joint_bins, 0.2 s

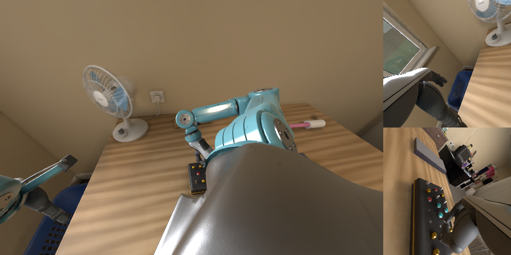R joints -40 73 28 129 102 -102 -136, 182 -368 79, -1 19 -98, -96 28 6, 0, tips 18 35 106, 19 57 108, 7 44 64. L joints 79 2 -66 107 34 -115 78, 471 -43 225, 0 0 -100, -100 0 0, 96, tips 15 12 123, 21 -106 124, 4 -106 125. Torso joints 251. Base. Head -68 42. Camera 123 -78 562, 28 -69 -67, -93 -38 0

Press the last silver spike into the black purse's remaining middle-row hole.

128 118 139 112 132 126 134 1 128 128 128 128 128 128 128 128 128 128 128 128 128 128 128 128 255 128 128 128 128 128 128 128 128 128 128 128 128 128 128 128
